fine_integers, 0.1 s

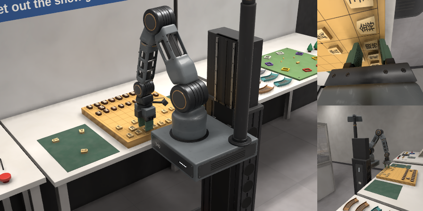R 103 -273 60, 0 0 -100, -6 100 0, 42. Base. Camera 946 1176 968, -48 -76 -44, -84 55 -3
10294,-27253,5971,-905,31384,-8,4222,0,0,0

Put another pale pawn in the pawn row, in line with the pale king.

12583,-27543,7819,-2023,31329,-10,4222,0,-2,0
